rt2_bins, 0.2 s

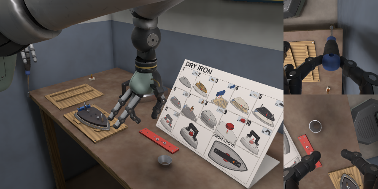R 381 -310 189, 0 0 -100, -90 43 0, 36, tips 0 -28 145, 23 102 130, 0 26 146, -23 102 129. L 445 515 208, 0 0 -100, 29 96 0, 20, tips 0 21 145, 23 -78 145, 0 -17 146, -23 -78 145. Base. Camera -101 -686 550, 70 57 -43, 63 -78 -1

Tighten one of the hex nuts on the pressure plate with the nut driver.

0 128 128 128 128 128 128 181 128 128 128 128 128 128 128 128 128 128 128 128 128 128 132 128 128 128 244 128 128 128 128 128 128 128 128 128 128 128 128 128 128 128
